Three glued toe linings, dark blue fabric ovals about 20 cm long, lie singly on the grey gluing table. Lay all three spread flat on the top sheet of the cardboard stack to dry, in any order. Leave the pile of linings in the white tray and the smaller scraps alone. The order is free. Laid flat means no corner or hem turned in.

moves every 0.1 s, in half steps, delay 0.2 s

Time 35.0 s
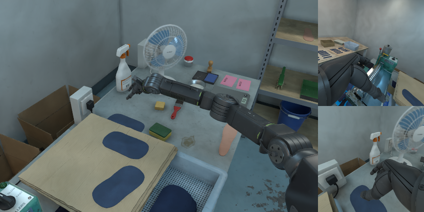C537 R466687523433575502503500600034t512507604i513571605m505537562r492534555l482533550e563660466 L511617292464555575591501542080t513510603i518411604m503411605r489410602l476412586e585653238

R504550499e500554500 Le497504502
R506548498e500554500 Le498504504
R505548496e500550500 Le499504506
R503546498e500548500 Le499504506
R504542499e497548500 Le499506508
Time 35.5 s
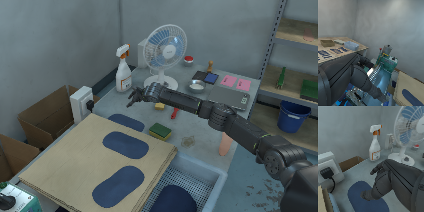C537 R466698523433575502503500600034t512507604i513571605m505537562r492534555l482533550e563671466 L511617291464555575591501543080t513510603i518411604m503411605r489410602l476412586e585653239

R504538499e497548500 Le499506508
R504534499e500544500 Le500506510
R503532498e500538500 L504500499e500506510
R503528498e500534500 Le501506507
R503526498e499528498 Le501504507
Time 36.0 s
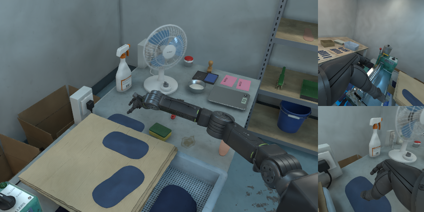C537 R466707523433575502503500600034t512507604i513571605m505537562r492534555l482533550e563681466 L511617291464555575591501542080t513510603i518411604m503411605r489410602l476412586e585654240

R504522499e499524498 Le501504504
R504518499e499520498 Le501504504
R504512499e500514500 L503500498
Re500510500
R503502498
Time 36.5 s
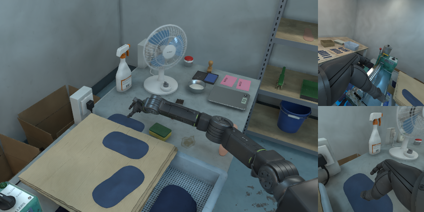C537 R466713523433575502503500600034t512507604i513571605m505537562r492534555l482533550e563687466 L511617291464555575590501543080t513510603i518411604m503411605r489410602l476412586e585655242

hold
hold
hold
R503526498t500505500i500495500
R501552494
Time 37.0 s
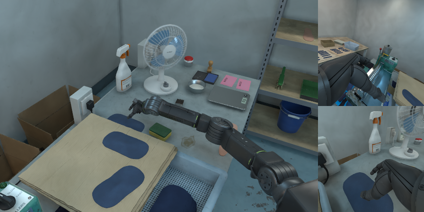C537 R466714523433575502503500600034t512507604i513571605m505537562r492534555l482533550e563688466 L511617291464555575590502543080t513510603i518411604m503411605r489410602l476412586e585655242

R501568494t500505500i500495500
R501566494t500504500i500495500
R502560496t500504500i500496500
R503552498t500504500
R503534498t500504500i500496500m500500499
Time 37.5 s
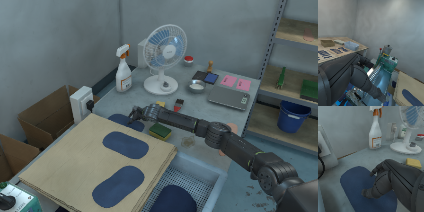C537 R465724522433575501502500600026t513512604i513566605m505537562r492534555l482533550e563693465 L511617291464555575590502543080t513510603i518411604m503411605r489410602l476412586e585655242

Rt500501500i500499500m499500500
Rt500503500i500496500m500500499
Rt499500500i499501500m500500501
hold
hold
R502504499t499505500i500495500
